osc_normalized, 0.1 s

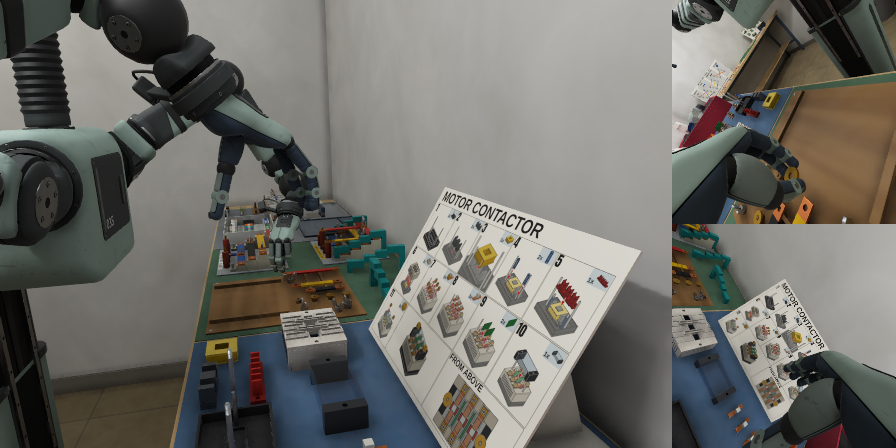R 368 -295 304, 0 0 -100, 95 30 0, 81, tips 13 -10 103, 18 89 104, 3 90 105, -11 90 102. L 399 224 63, -1 -4 -100, 34 94 -4, 11, tips 13 -28 105, 20 -51 105, 4 -53 106, -8 -35 47. Base. Camera 367 -780 394, 16 96 -23, 98 -17 -4

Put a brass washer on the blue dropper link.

[0.000, 0.000, 0.000, 0.000, 0.000, 0.000, -1.00, 0.000, 0.000, 0.000, 0.000, 0.000, 0.000, 0.000, 0.000, 0.000, 0.000, 0.000, 0.000, -0.052, 0.140, 0.004, -0.001, -0.001, 0.055, 1.00, 0.000, 0.000, 0.000, 0.000, 0.000, 0.000, 0.000, 0.000, 0.000, 0.000, 0.000, 0.000, 0.000, 0.000, 0.000]
